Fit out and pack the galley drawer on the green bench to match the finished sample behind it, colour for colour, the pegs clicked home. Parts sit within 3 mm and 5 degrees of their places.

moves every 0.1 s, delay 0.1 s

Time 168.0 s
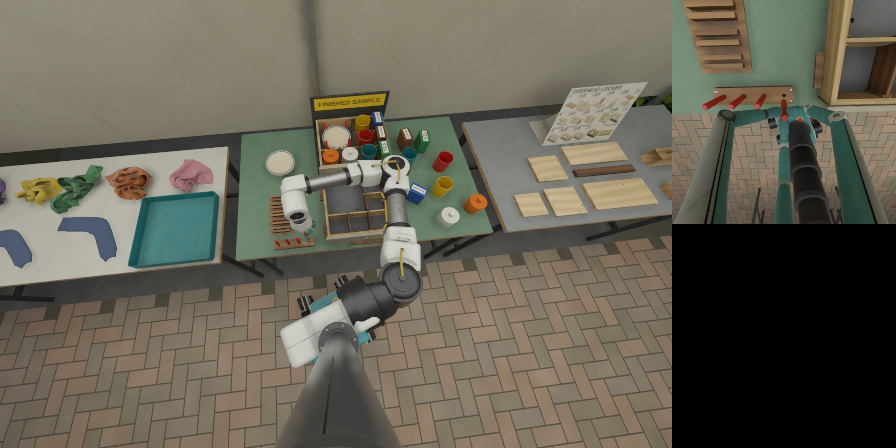C569 R465737335500600500590500457007t500491699i509506699m491506699e547666366

R501486500
R504473504500499500500
R511461514
R520459525500498500500i481490491m519491492
R531467537
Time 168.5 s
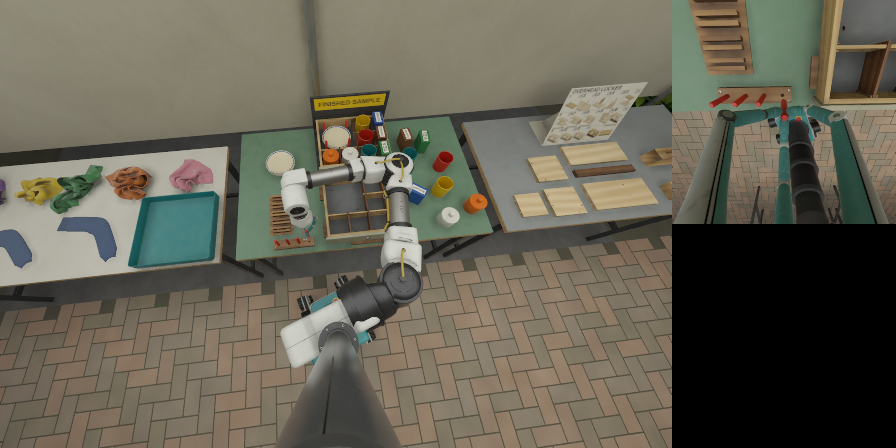C569 R468728339500600500591500458007t500491698i509506699m491506699e552661366

R537478546500498499500
R541489552e554490487
R541495554
R541499554500499499500
R541500554500498499500
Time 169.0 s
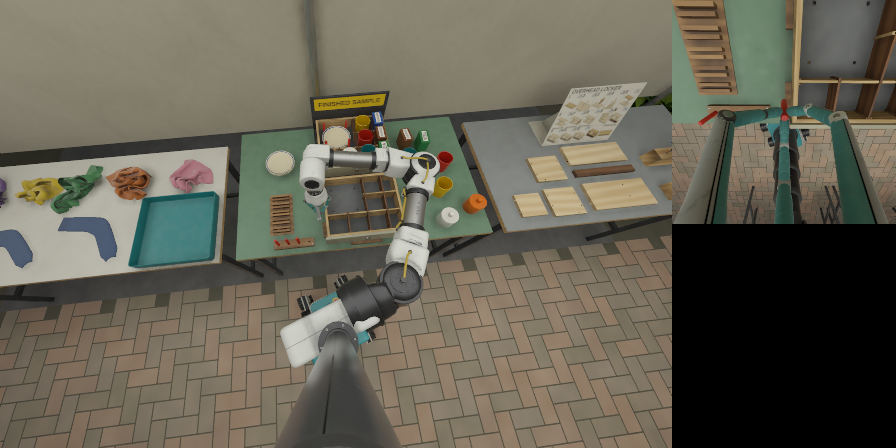C569 R482723357500600500591500460007t500491698i509506699m491506699e567658362

R541500553
R542499553
R542499553501499500500
R543498553501498500500
R543498554
